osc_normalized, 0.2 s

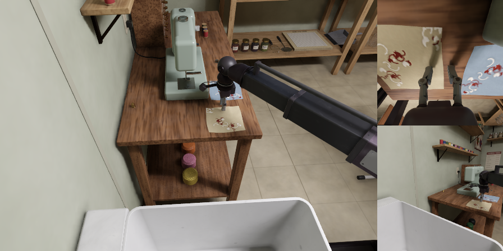R 547 -666 777, 0 1 -100, 2 -100 -1, 30. Camera 725 120 1466, -2 -70 -71, -100 5 -2

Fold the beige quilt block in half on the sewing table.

[0.000, 0.000, -0.028, 0.000, 0.000, 0.000, 0.15]
